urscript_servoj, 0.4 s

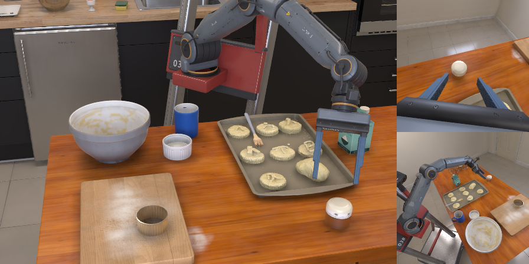R joints -64 48 63 -35 48 65, 545 722 97, 56 18 -81, 32 -95 1, 88. Torso joints 555. Camera 1646 1044 798, -74 -49 -46, -56 83 0
servoj([-1.1198, 0.8357, 1.0939, -0.6126, 0.8403, 1.1277])
rq_move(80)
set_torso([0.555])

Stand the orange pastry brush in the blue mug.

servoj([-1.1234, 0.5859, 1.4753, -0.5558, 0.7600, 1.0619])
rq_move(191)
